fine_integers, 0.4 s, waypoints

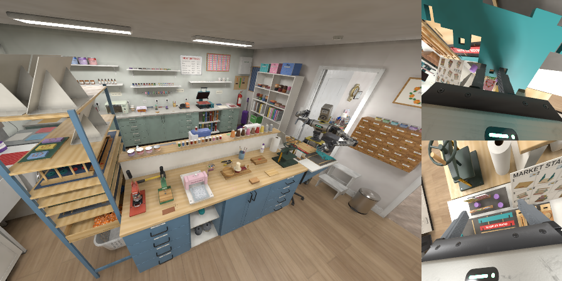R 599 -105 431, 50 0 -87, -20 -97 -11, 110. L 492 222 135, 22 -60 -77, 68 66 -32, 26. Base. Camera 2808 769 1199, -50 -71 -49, -83 55 5
59854,-10499,43075,-29630,3376,-7918,11000,49181,22245,13497,8900,24497,-7201,2566,0,0,0

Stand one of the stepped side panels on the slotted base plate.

59842,-10499,43080,-29632,3379,-7926,11000,44056,19036,15006,11329,19359,-10299,1,-1,-1,0
